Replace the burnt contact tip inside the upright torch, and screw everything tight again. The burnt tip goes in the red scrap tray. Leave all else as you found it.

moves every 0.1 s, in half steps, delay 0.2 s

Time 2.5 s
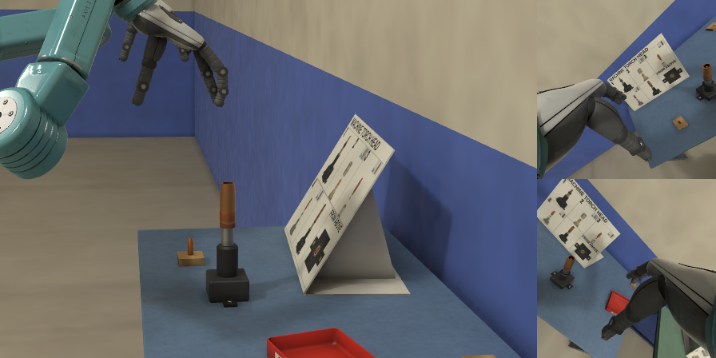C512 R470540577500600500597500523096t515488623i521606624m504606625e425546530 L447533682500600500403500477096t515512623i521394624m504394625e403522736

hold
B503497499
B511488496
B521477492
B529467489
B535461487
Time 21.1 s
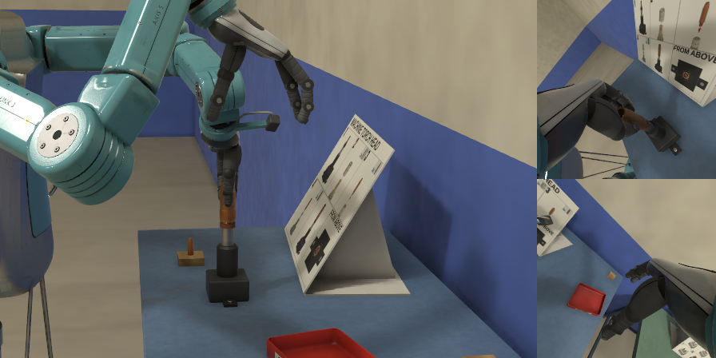C512 R500540542500600500599500515096t515488623i524605624m506606625e452546498 L486588624500600501529501404018t517471624i524437625m506438624e455527658

L499498503499466498500e482442458
L500498504499472498500e486462467
Lt500479493m500507497
hold
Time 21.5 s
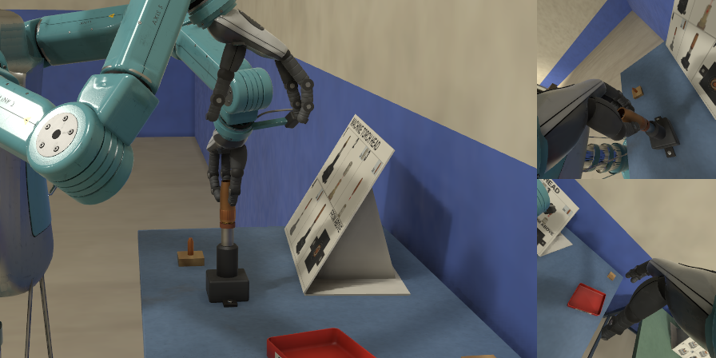C512 R500540542500600500599500515096t515488623i524605624m506606625e452546498 L486588624500600500549500413019t517471624i524437625m506438624e451516649

Lt500480494i499509497
hold
L500500500500500500500t500481494m500506497
hold
hold
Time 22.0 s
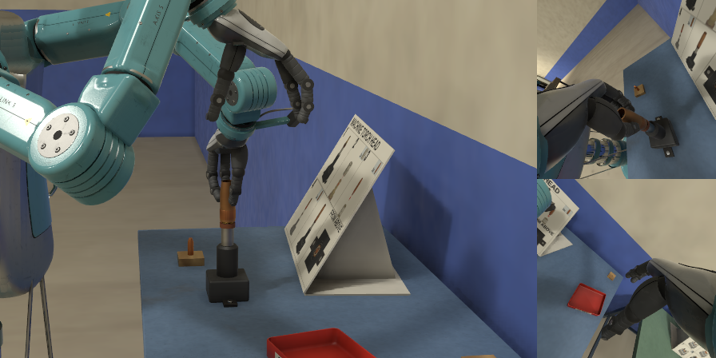C512 R500540542500600500599500516096t515488623i524605624m506606625e452546498 L486588624501600500551500414019t516471624i524437625m506438624e451516648

hold
L500500500500500500500
hold
hold
hold
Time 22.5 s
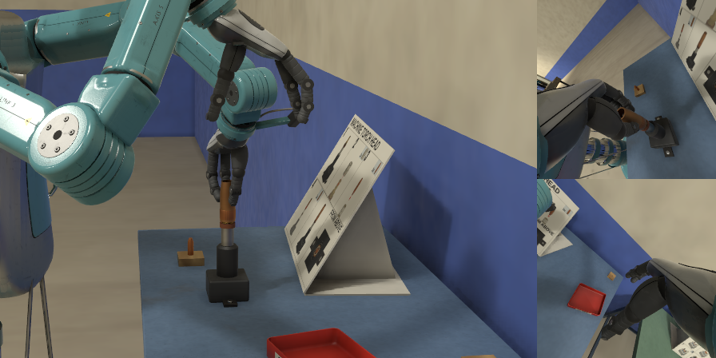C512 R500540542500600500599500516096t515488623i524605624m506606625e452546498 L486588624501600500551500414019t516471624i524437625m506437624e451516648

L498500501500502500500t500485496i498507498m500506498
L499500503500506500500t500494498i499503499m500502499
L499500503500510500500t500501500i500499500m500499500
L500500500500516500500t500501500e502500510
L500500500500536500500t500501500i500498500m500498500e506502519
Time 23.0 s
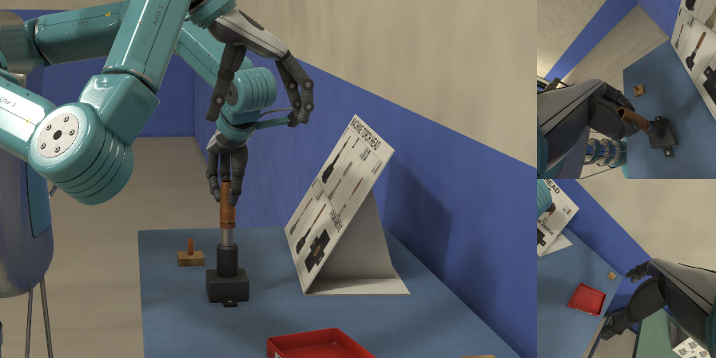C512 R500540542500600500599500515096t515488623i524605624m506606625e452546498 L486588624500600500548500412020t516472624i524437625m506437624e451515649

L500502500501558502500t500501500i500497500m500497500e508502534
L500500500501580502500t500504500i500494500m500494500e512508549
L497502499500596500500t499507500i500492500m500492500e516520569
L502498499498604501500m500494501e514528585
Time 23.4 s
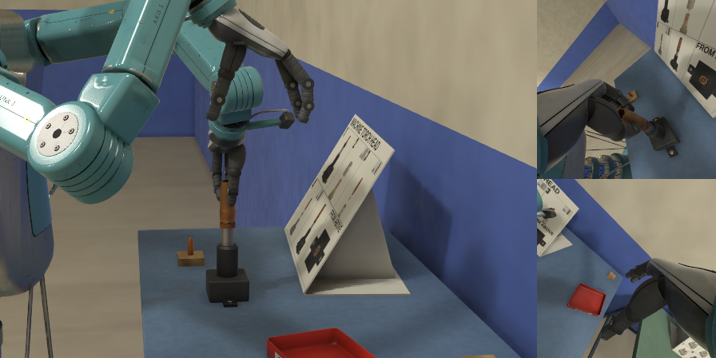C512 R500540542500600500599500515096t515488623i524605624m506606625e452546498 L486588625500600501518501402025t516474624i524434625m506434625e453517655

L502498499498606501500t499503500e510530585
L502498499499606498500
L500500500499606498500
L500500500500606500500
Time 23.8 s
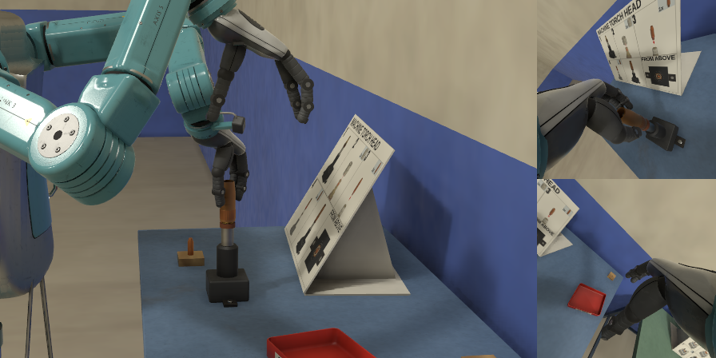C512 R500540542500600500599500516096t515488623i524605624m506606625e452546498 L486588624500600500444500417038t515480624i524427625m506427625e455520673

L501502502500606500500
L499502503500606500500
L498500501500606500500
L498500501501606502500e467496581
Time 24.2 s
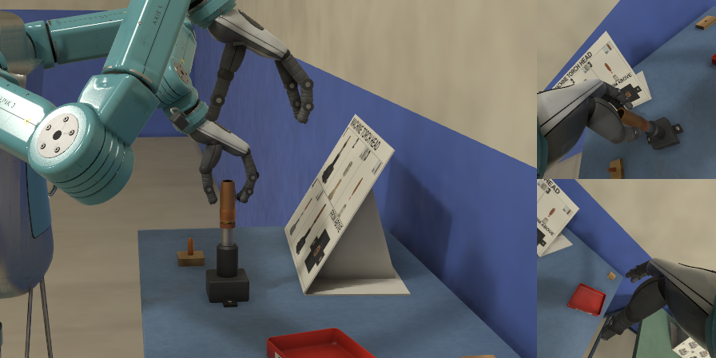C512 R500540542500600500599500516096t515488623i524605624m506606625e452546498 L486588624500600500402500481038t515480624i524427625m506427625e451518692

L499502503499602503500
L501502502499590503500
L503502501498576501500e484488524
L504500500498570501500
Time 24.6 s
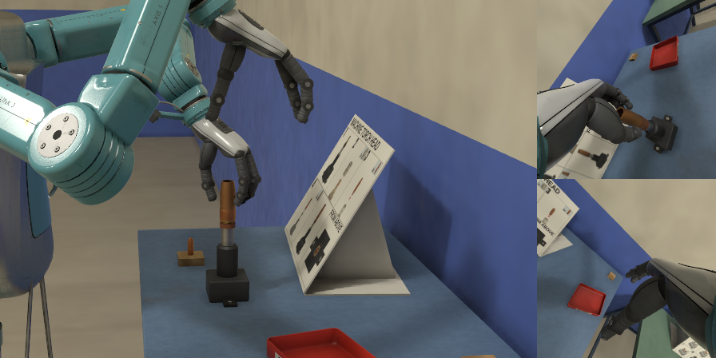C512 R500540542500600500599500516096t515488623i524605624m506606625e452546498 L485588624500600501416500554038t515480624i524427625m506427625e445518705

L503500501500566500500
L503502501500566500500e506554508
L503502501500568500500e507586510
L501500502500576500500e512602493
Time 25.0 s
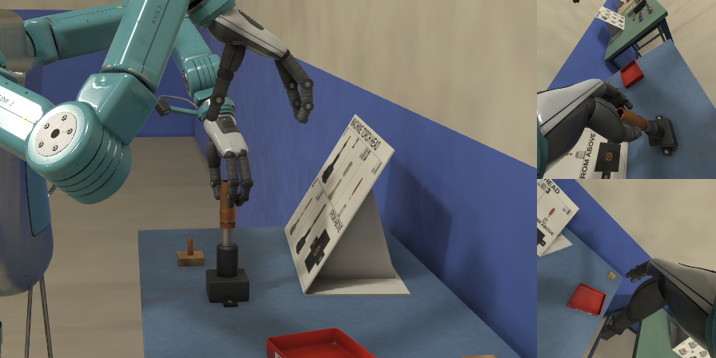C512 R500540542500600500599500515096t515488623i524605624m506606625e451546498 L486588624500600501459499591038t515480624i524427625m506427625e444521707

L500498500500588500500
L500502500500598500500
L502500499500604500500
L499502498502608499500
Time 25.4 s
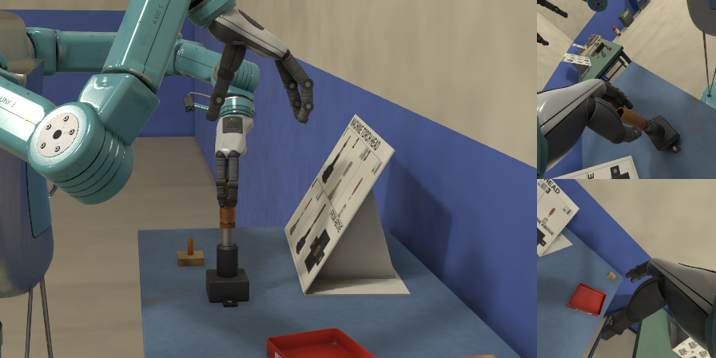C512 R500540542500600500599500515096t515488623i524605624m506606625e452546498 L486588625500600500511500599038t515480624i524427625m506427625e448537702

L499500498502608499500e534490386
L499500498502608499500
L502500499504608498500
L502500499504598498500e504482387
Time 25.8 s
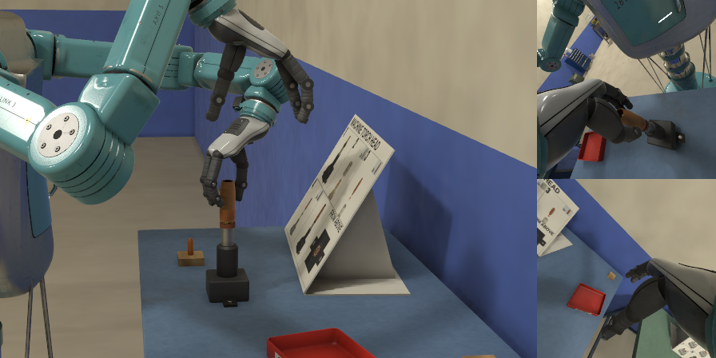C512 R500540542500600500599500515096t515488623i524605624m506606625e452546498 L486588624500600499578501563038t515480624i524427625m506427625e455538679

L502500499504580498500
L503500501503554497500
L503500501503526497500
hold
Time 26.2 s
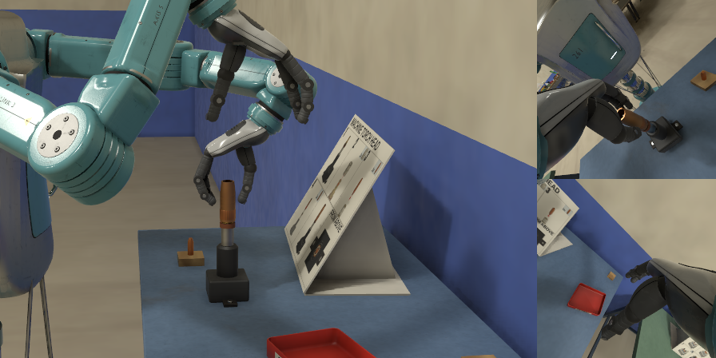C512 R500540542500600500599500515096t515488623i524605624m506606625e452546498 L486588624499600499600501503038t515480624i524427625m506427625e455535661

hold
L500500500502500499500
Lt500494500i500505500m500506500
Li500511500m500510500
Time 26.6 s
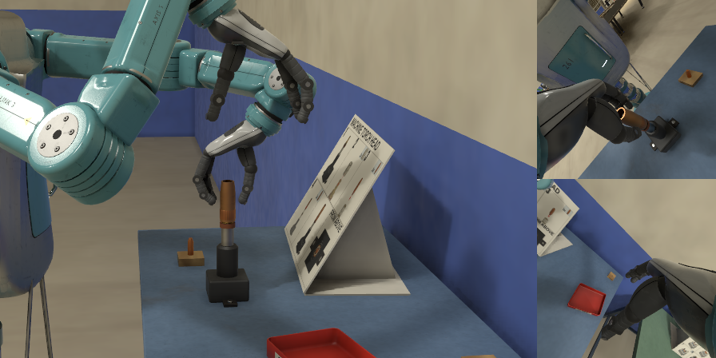C512 R500540542500600500599500516096t515488623i524605624m506606625e452546498 L486588624500600500600500497038t515480624i524427625m506427625e455535660

Lm500505500
Lt500495500i500505500m500506500
Lt500496500i500502500
Lt500501500m500501500
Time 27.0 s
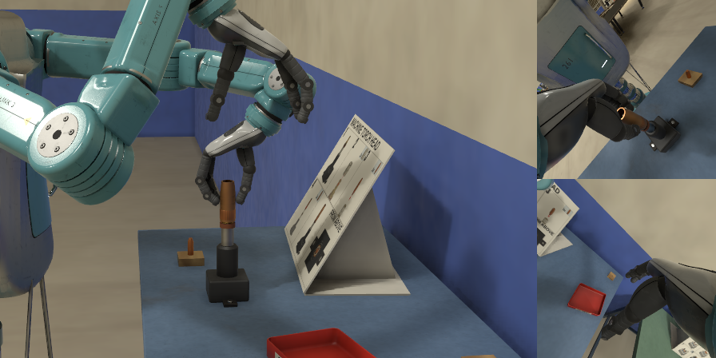C512 R500540542500600500599500515096t515488623i524605624m506606625e452546498 L486588624500600500600500496024t515474624i524436625m506434626e455535660

Lt501487496i499508498m500506497
Lt503473490i498514495m500512494
L500500500500486500500t503470488i497516494m500513493
L500498500500460500500t503473490i497514495m499511495
L498498501499432498500i497515495m499512495e506502571
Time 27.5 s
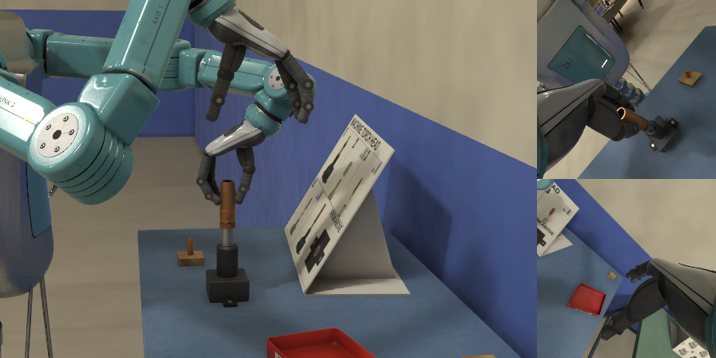C512 R500540542500600500599500515096t515488623i524605624m506606625e452546498 L486588624500600500600500498018t515471624i524438625m506438625e455535661

L498498501499410498500t503475491i497514495
L500498500500396500500t503477492i498513496m500510496
L501498502498392501500t503479493i498511496m500509496e481506619
L501498502498392501500t502482494i498510497m500508497
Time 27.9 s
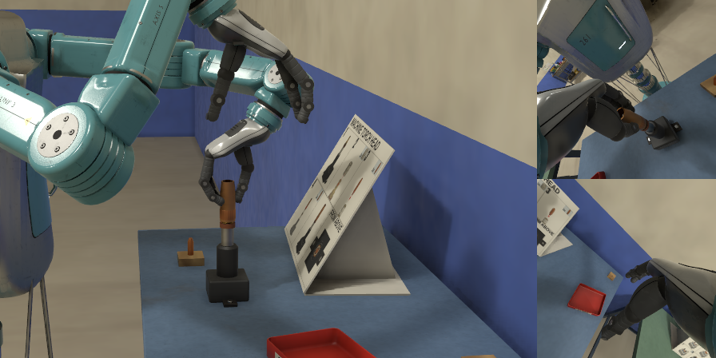C512 R500540542500600500599500516096t515488623i524605624m506606625e452546498 L486588624501600501587499549018t515471624i524438625m506438625e455537680

L501500502498390501500t502484495i498509497m500507497
L501500502497394499500t503485496m500507498e467478590
L501500502499402498500t503486497i499508498m500506498
L501500502499410498500t503487497e475442548
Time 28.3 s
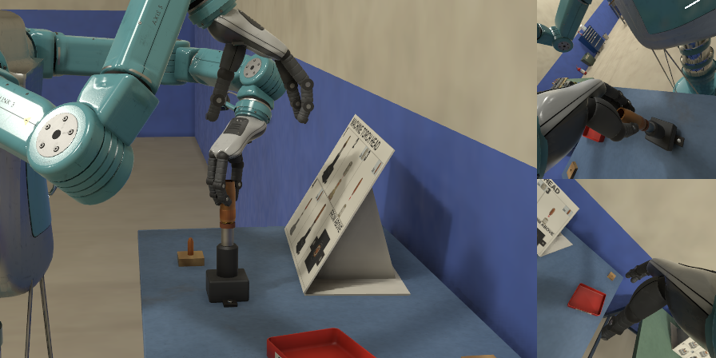C512 R500540542500600500599500516096t515488623i524605624m506606625e452546498 L486588624500600501525499597019t514471624i524438625m506438625e448535702

L501500502499418498500
L499500503499424498500t502488497m500505498
L496502502500426500500t502489497i498507498e494482507
L496502502500424500500t502490498e500518504
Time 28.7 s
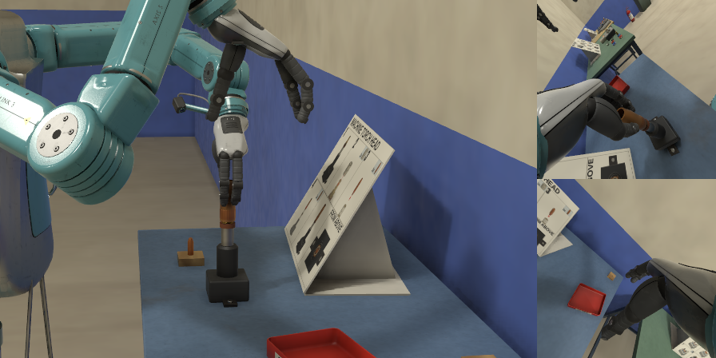C512 R500540542500600500599500516096t515488623i524605624m506606625e452546498 L486588624500600501462499593019t515472624i525438626m506437625e444523708

L499502503500420500500t503491498
L501500502499410498500t504491498
L500502500501400497500
L500502500502394499500
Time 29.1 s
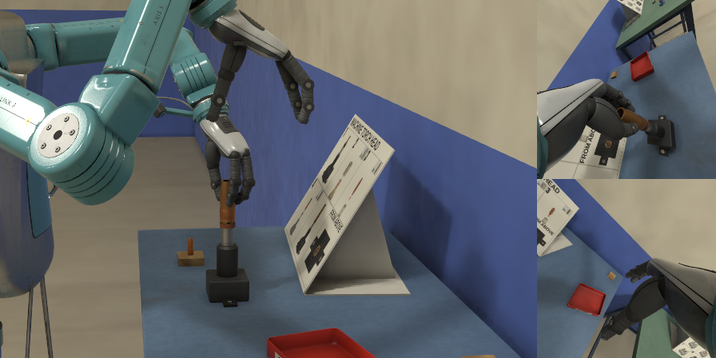C512 R500540542500600500599500515096t515488623i524605624m506606625e452546498 L486588624499600500418499557019t514471624i524437626m506436625e445526706

L501500502502392499500e536506415
L501500502502390499500
L500500500504390498500e528510397
L500502500504390498500e520486394
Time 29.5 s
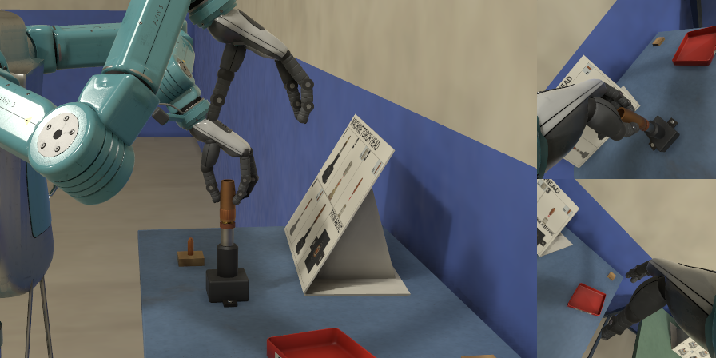C512 R500540542500600500599500515096t515488623i524605624m506606625e452546498 L486588624499600499401499484019t515472624i524437626m506437625e452528690

L500500500502392499500e511480404
L500500500502392499500
L500502500502390499500t502488497e502522423
L500500500503390501500e497504427
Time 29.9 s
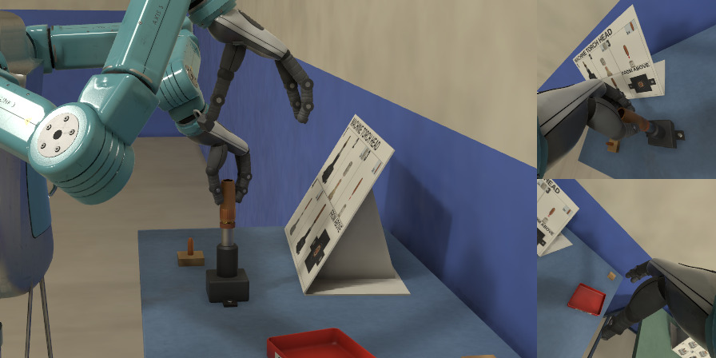C512 R500540542500600500599500515096t515488623i524605624m506606625e452546498 L486588625500600499452499413019t515472624i524438626m506437625e455527671

L499500498503392501500e493488431
L499500498502410499500m500504499e492480445
L497502497500440500500e489456453
L497500499500460500500e483438451
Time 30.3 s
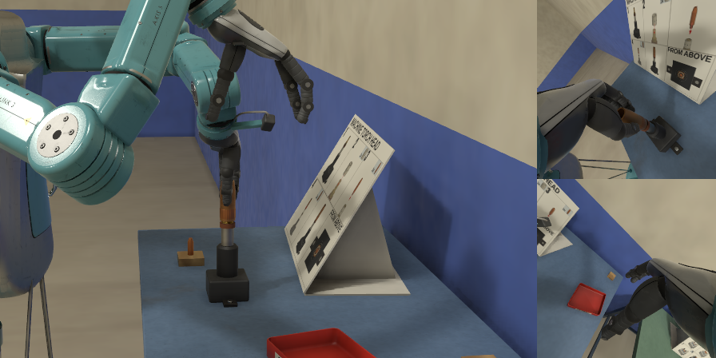C512 R500540542500600500599500515096t515488623i524605624m506606625e452546498 L486588625500600500525500403019t515472624i524438626m506437625e454526658

L500500500500466500500e480446452
L500500500499476498500e486468467
L500500500500488500500
hold
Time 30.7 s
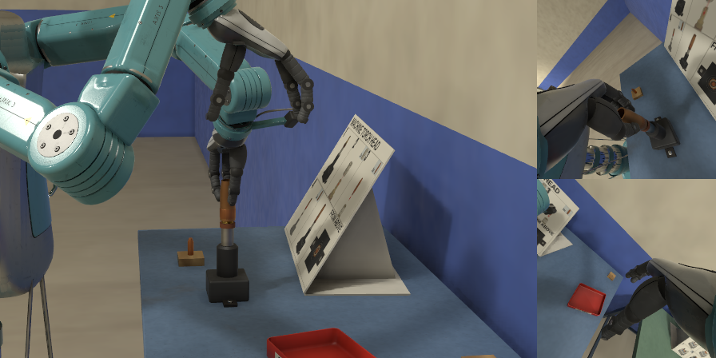C512 R500540542500600500599500515096t515488623i524605624m506606625e452546498 L486588624500600501548500412019t516472624i524438626m506437625e451516649

Lt502490497
hold
L500500500500502500500t501495499i499503499m500502499
Lt500500501i500499500m500499500
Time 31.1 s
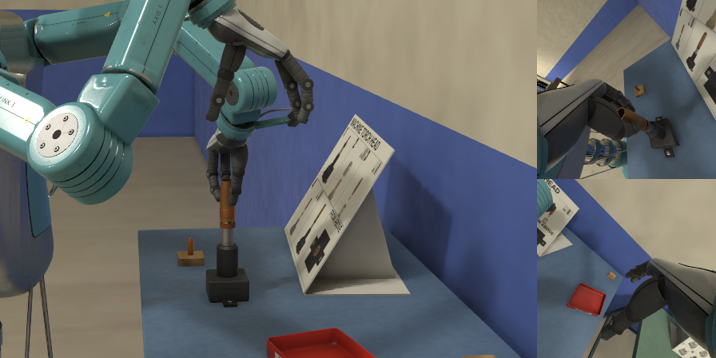C512 R500540542500600500599500516096t515488623i524605624m506606625e452546498 L486588625500600501550501413019t515472624i524438626m506437625e451516648

L500502500500506500500t500501500
L500502500498512501500t500501500i500498500m500498500e501498513
L500502500500526500500t500502500i500498500m500498500e503500518
L500500500500546500500t500503500i500497500m500496500e507500527
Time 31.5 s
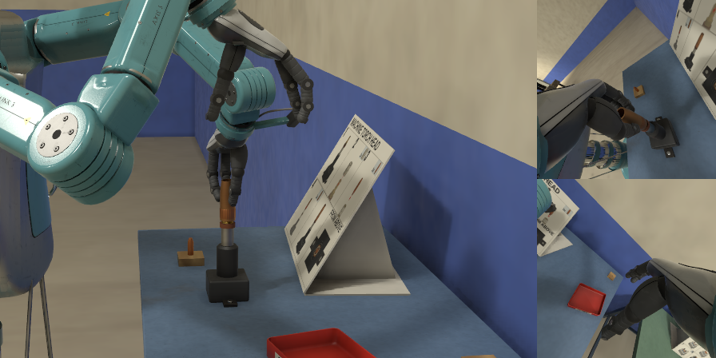C512 R500540542500600500599500515096t515488623i524605624m506606625e452546498 L486588625500600500544500410023t515474625i524435626m506435625e451516649

L500500500500568500500t500508500i500491500m500491500e512508545
L500500500500588500500t500506500e515516565
L500500500500600500500t500503500m500495500e516528574
L500498500500602500500e513538581
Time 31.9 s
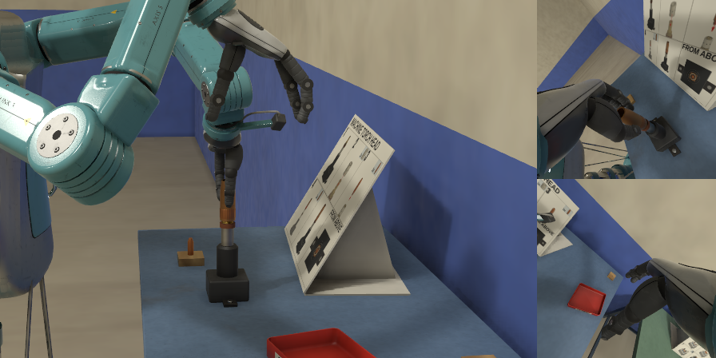C512 R500540542500600500599500516096t515488623i524605624m506606625e452546498 L486588625500600500500500400036t515480625i524428626m506428625e453517658

L501498502500600500500
L503500501500600500500
L502500499500602500500i500501500
L500500500500602500500
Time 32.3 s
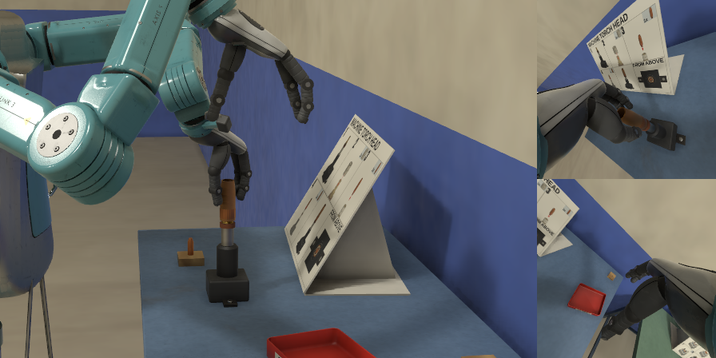C512 R500540542500600500599500516096t515488623i524605624m506606625e452546498 L486587625500600500431500427038t515480625i524426626m506427625e454520674

L501502502500602500500
L501502502500602500500
L498500501499602503500
L498500501499602503500e468496579
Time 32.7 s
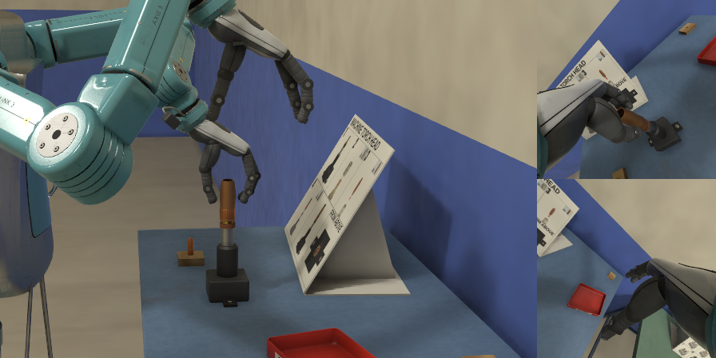C512 R500540542500600500599500516096t515488623i524605624m506606625e452546498 L486588624501600501400501495038t515480625i524427626m506427625e451518692

L501502502500596500500
L501502502498586501500
L501502502499580503500
L504500500499574503500
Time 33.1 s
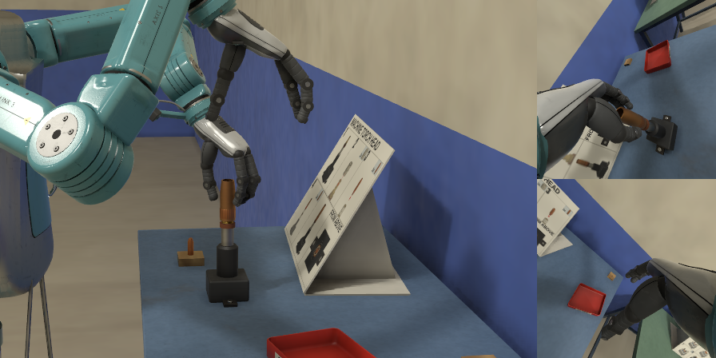C512 R500540542500600500599500516096t515488623i524605624m506606625e452546498 L486588624501600501421500561038t515480625i524427626m506427625e445518706

L504498500500568500500
L504498498500566500500e504554509
L502500499500574500500
L501502502500584500500
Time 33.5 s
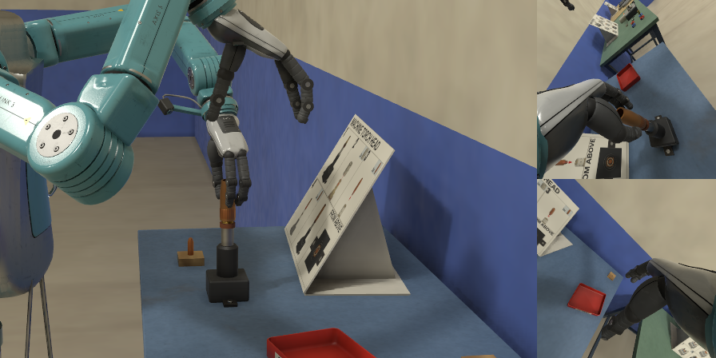C512 R500540542500600500599500515096t515488623i524605624m506606625e452546498 L486587624501600501461499592038t515480625i524427626m506427625e444522708

L500500500500594500500
L499500498501600502500
L499500498500602500500
L499500498500604500500
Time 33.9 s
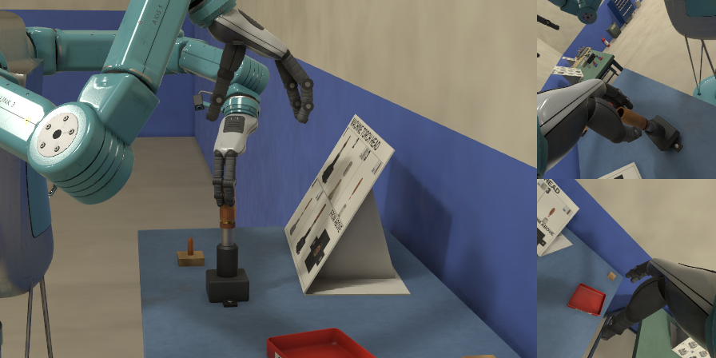C512 R500540542500600500599500515096t515488623i524605624m506606625e452546498 L486587625500600501526499596038t515480625i524427626m506427625e449534700

L500500500502594499500e528498401
L499500498502576499500
L502500499504550498500
hold
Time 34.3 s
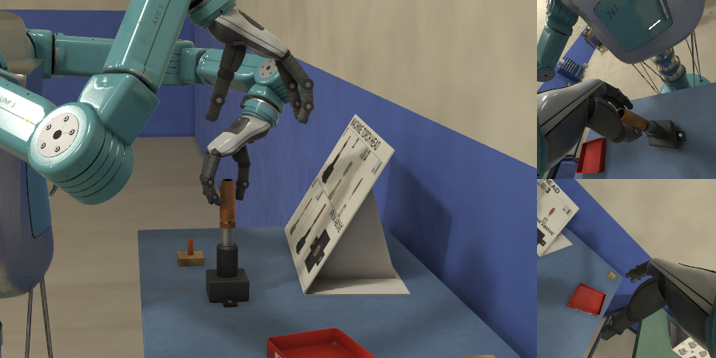C512 R500540542500600500599500515096t515488623i524605624m506606625e452546498 L486587624500600499580501559038t515480625i524427626m506427625e455536681

hold
L501500502502500499500
L500500500
Lt500496500i500505500m500504500
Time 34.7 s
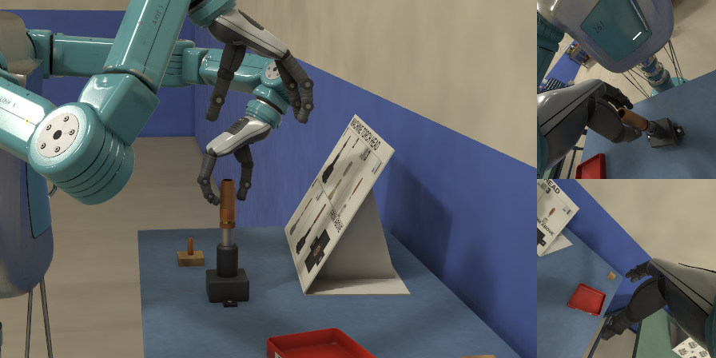C512 R500540542500600500599500516096t515488623i524605624m506606625e452546498 L486587624500600500586500551038t515480625i524427626m506427625e455536677

Lt500490500i500507500m500509500
Lt500489500i500507500m500511500
Lt500495500i500507500m500505500
Lt500499499i500502499m500500499
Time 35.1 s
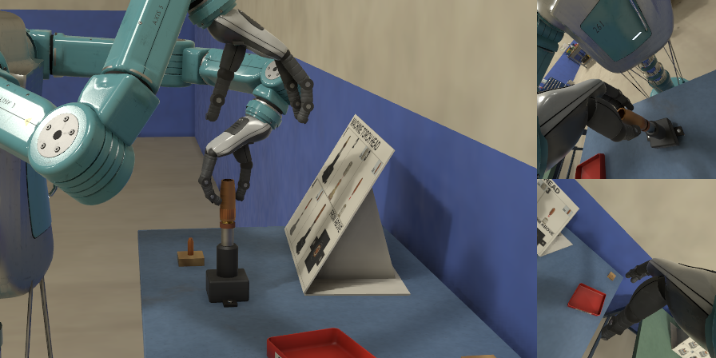C512 R500540542500600500599500516096t515488623i524605624m506606625e452546498 L486587624500600501586499551024t515473625i524433626m506434626e455536677

Lt501488496i499506498m500504497
Lt502476491i498511496m499510495
Lt503472490i498512496m499512495
L499498498500494500500t504466485i497517494m499515494
L499498498500472500500t505462482i497519493m499517493
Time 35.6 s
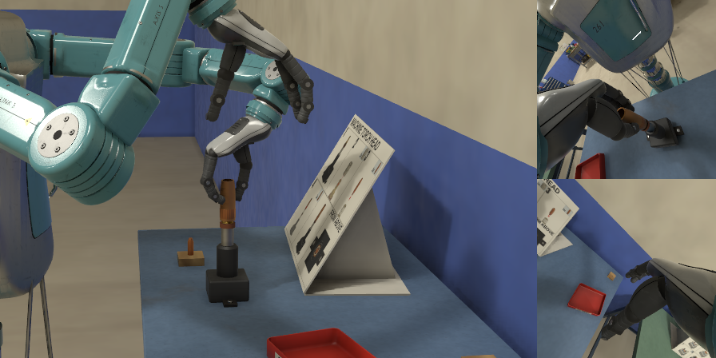C512 R500540542500600500599500515096t515488623i524605624m506606625e452546498 L486588624500600501586499551019t515471624i524437625m506436624e455536677

L499498498500446500500t505460480i497520492m500518492e489500561
L500500500499420498500t505462481i497519492m500517492
L500500500499404498500t503468486i497515494m500513494e471492601
L499500503498398501500t503475490i497511496m499510495
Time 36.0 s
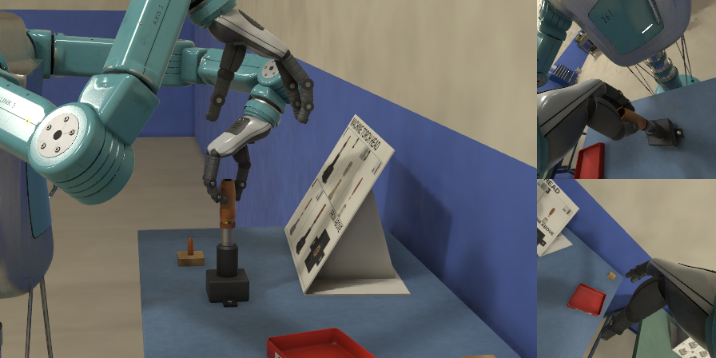C512 R500540542500600500599500516096t515488623i524605624m506606625e452546498 L486587624501600501562499579017t515470624i525438625m507437624e453536689

L499500503498398501500t503476491m499510496e465472582
L500500500498406501500
L500500500499414498500t503478492i498511496m500510496e477438538
L500500500499420498500
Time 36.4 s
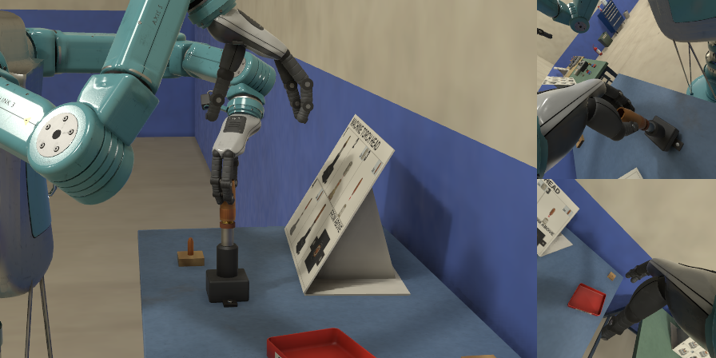C512 R500540542500600500599500516096t515488623i524605624m506606625e452546498 L486587625500600501502499600018t515470624i524437625m506436624e446530706

L500502500498426501500
L498502501499430503500t503475491i497513496m500512495e496474500
L497502499501426502500t503473490i497514496e503520501
L500502500500414500500t504472489i497515495m499514494e511540491
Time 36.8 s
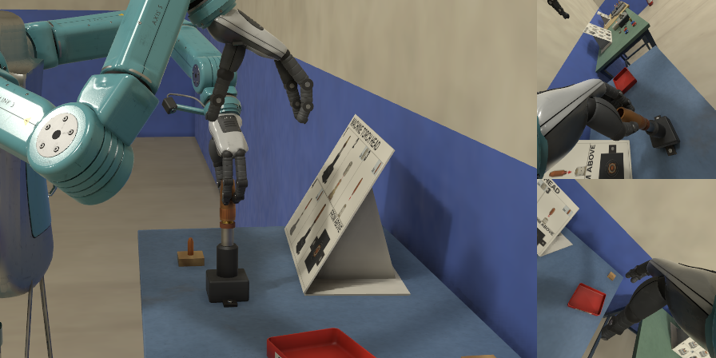C512 R500540542500600500599500515096t515488623i524605624m506606625e452546498 L486587625500600501448500585018t515470624i524437625m506436624e444519708

L502502499499404498500
L502502499499398498500t504473489i498514495
L503502501500394500500t504474490m500513495e534506427
L503502501500394500500
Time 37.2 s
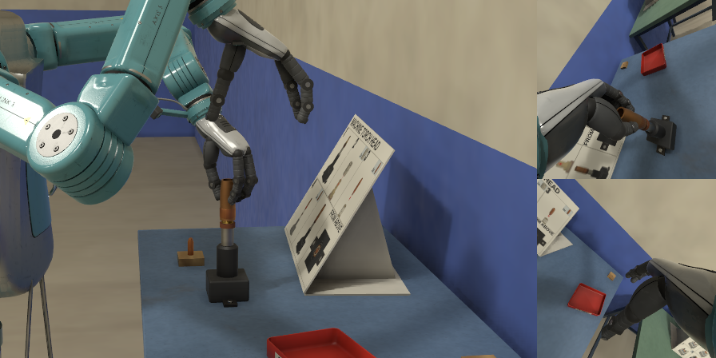C512 R500540542500600500599500515096t515488623i524605624m506606625e452546498 L486587624500600501407500538018t515469624i524437625m505437624e447525702

L503502501500394500500e531504404
L503502501500394500500t503475490i497512496m500511495e525502400
L501502502503394501500t503475491e518496403
L501502502503392501500t503475491e510492407
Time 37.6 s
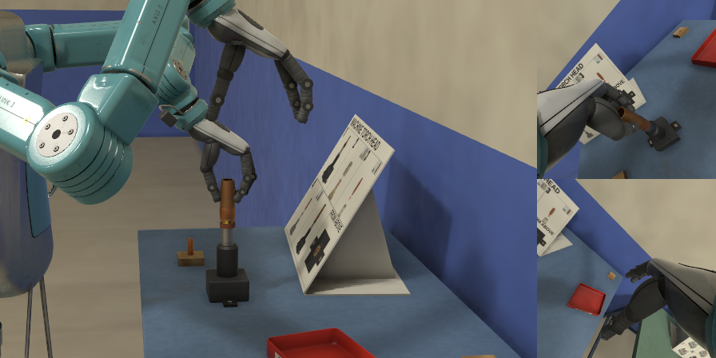C512 R500540542500600500599500515096t515488623i524605624m506606625e452546498 L486587624501600499407500463018t515470624i525437625m505437624e454525684

L501502502501392502500e507522423
L501502502501394502500e503534431
L499502503501394502500e499512431
L498502501501394502500e494490435
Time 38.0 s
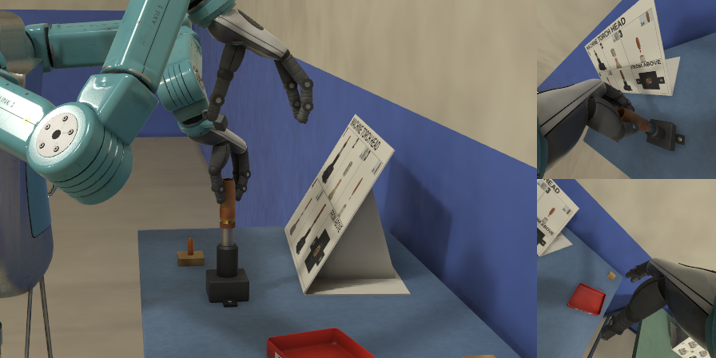C512 R500540542500600500599500515096t515488623i524605624m506606625e452546498 L486587624501600499460500408018t515470624i524437625m505437624e456528668

L498502501501406502500e494486444
L497502499501436502500e491470454
L498502501501458502500e482440453
L498502501501466502500e479444455
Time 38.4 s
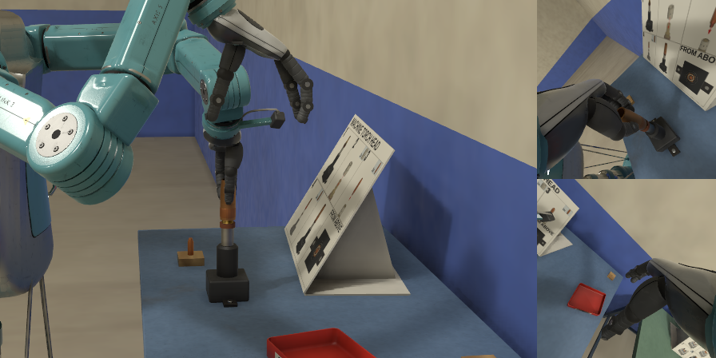C512 R500540542500600500599500515096t515488623i524605624m506606625e452546498 L486587624501600500529500404018t515470624i524437625m505437624e454524656

Re500498500 L498498501498472501500e484464463
L500494500498484501500
L500492500t502477492i498511497m500510496
Lt502481494i498509497m501508497
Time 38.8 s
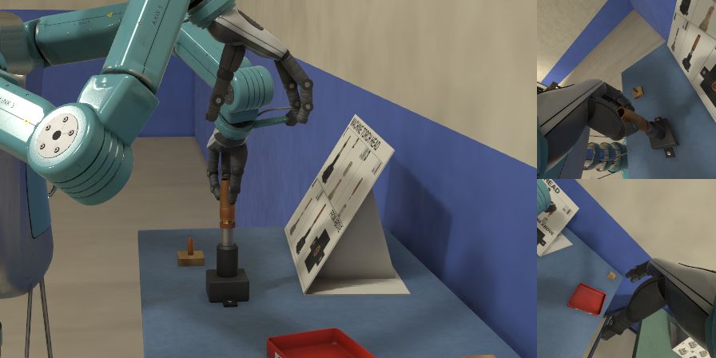C512 R500540542500600500599500515096t515488623i524605624m506606625e452546498 L486587625501600500549500413018t515470624i524437625m505437624e451515649

Lt501483495m501507497
Li498509497
hold
Rt500503501i500493501m500496500 L498494501t501481494
